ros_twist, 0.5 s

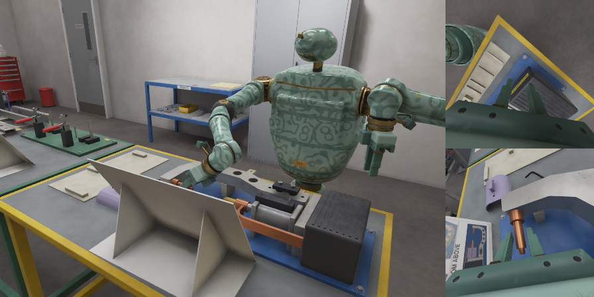R 648 -215 73, 18 -69 -70, -98 -9 -17, 28. L 423 300 205, 0 0 -100, 87 50 0, 30. Base. Camera 1274 388 545, -76 -54 -36, -59 81 2

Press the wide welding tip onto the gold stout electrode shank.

right_twist: {linear: {x: -0.008, y: 0.015, z: 0.021}, angular: {x: 0.00, y: 0.00, z: 0.00}}
right_gripper: {position: 0.038}
left_twist: {linear: {x: 0.000, y: 0.000, z: 0.000}, angular: {x: 0.00, y: 0.00, z: 0.00}}
left_gripper: {position: 0.030}
cmd_vel: {linear: {x: 0.000, y: 0.000}, angular: {z: 0.002}}
